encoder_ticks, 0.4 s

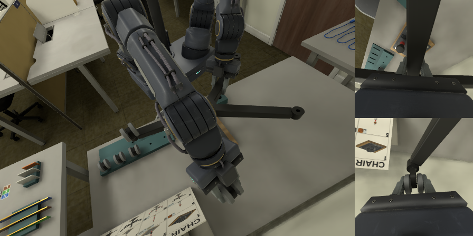R joints -9 49 -27 53 7 53 -15, 713 -279 1002, 44 3 -90, -5 100 1, 43. L joints -43 35 -16 104 2 41 -41, 423 -27 943, 8 -24 -97, 93 36 -1, 32. Torso joints 495. Base. Camera 756 -364 1426, -56 22 -80, 57 80 -18
1945,2603,1744,2654,2129,2646,1882,43,1562,2448,1867,3231,2072,2513,1578,32,495,0,0,2048

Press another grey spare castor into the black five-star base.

1938,2602,1739,2640,2121,2667,1888,34,1560,2443,1867,3242,2070,2495,1578,0,494,0,0,2048
